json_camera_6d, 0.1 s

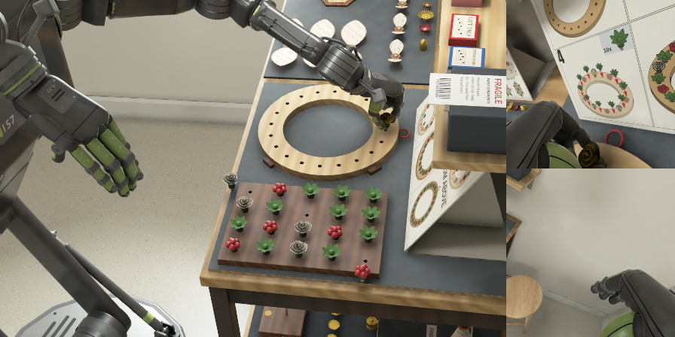R -204 -5 1092, 9 73 68, 90 23 -37, 96, tips 15 -12 123, 21 106 124, 4 106 125, -13 107 122, -28 104 102. L 284 -102 1787, 13 71 70, -83 47 -32, 6, tips 16 -32 123, 16 -61 125, 7 -45 65, -10 -42 58, -22 -41 53. Base. Camera 1217, -9 -73 -68
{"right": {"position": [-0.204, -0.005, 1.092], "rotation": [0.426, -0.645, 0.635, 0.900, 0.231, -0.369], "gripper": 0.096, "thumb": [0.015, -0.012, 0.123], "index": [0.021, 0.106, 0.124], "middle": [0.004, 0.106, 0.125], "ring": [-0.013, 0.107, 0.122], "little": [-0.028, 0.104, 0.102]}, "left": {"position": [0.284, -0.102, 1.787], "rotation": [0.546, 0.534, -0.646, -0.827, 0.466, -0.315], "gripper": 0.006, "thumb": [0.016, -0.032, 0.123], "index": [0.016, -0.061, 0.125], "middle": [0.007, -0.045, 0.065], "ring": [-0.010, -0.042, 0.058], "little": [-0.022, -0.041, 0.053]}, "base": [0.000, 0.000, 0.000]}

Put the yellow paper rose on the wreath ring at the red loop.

{"right": {"position": [-0.205, -0.004, 1.092], "rotation": [0.426, -0.646, 0.634, 0.900, 0.230, -0.370], "gripper": 0.096, "thumb": [0.015, -0.012, 0.123], "index": [0.021, 0.106, 0.124], "middle": [0.004, 0.106, 0.125], "ring": [-0.013, 0.107, 0.122], "little": [-0.028, 0.104, 0.102]}, "left": {"position": [0.284, -0.100, 1.788], "rotation": [0.547, 0.533, -0.645, -0.826, 0.466, -0.316], "gripper": 0.000, "thumb": [0.016, -0.037, 0.122], "index": [0.017, -0.056, 0.124], "middle": [0.007, -0.045, 0.065], "ring": [-0.010, -0.043, 0.058], "little": [-0.021, -0.041, 0.053]}, "base": [0.000, 0.000, 0.000]}
